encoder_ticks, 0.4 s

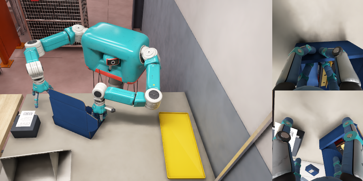R joints 83 41 -58 78 86 -103 -44, 531 -176 164, 0 -1 -100, -13 99 -1, 126, tips 0 -73 123, 73 0 123, 0 68 125, -73 0 123. L joints 71 42 -64 107 -109 93 125, 453 138 61, 16 2 -99, 65 75 12, 10, tips 0 13 122, 14 0 122, 0 -10 122, -11 0 122. Torso joints 442. Base. Camera 1076 605 1061, -67 -26 -70, -43 90 7
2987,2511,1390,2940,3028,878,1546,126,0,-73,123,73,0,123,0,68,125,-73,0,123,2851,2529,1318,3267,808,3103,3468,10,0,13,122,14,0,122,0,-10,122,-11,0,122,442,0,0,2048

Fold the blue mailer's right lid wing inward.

3012,2456,1384,2886,3019,877,1591,126,0,-72,123,73,0,123,0,79,120,-73,0,123,2841,2523,1308,3258,798,3094,3469,0,0,-12,104,-22,-1,92,0,24,91,23,-1,92,442,0,0,2048
